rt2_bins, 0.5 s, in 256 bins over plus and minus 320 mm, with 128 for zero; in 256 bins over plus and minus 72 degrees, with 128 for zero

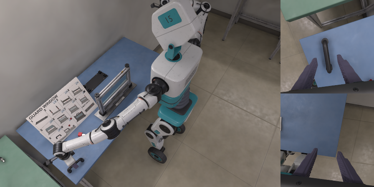R 361 -360 1103, 0 0 -100, 0 -100 0, 58. L 299 764 832, 1 0 -100, 99 -17 1, 58. Base. Camera -267 805 2116, 34 -46 -82, -82 -58 -1

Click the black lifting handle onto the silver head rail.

0 128 128 128 128 128 128 140 128 128 118 128 128 128 163 128 128 128
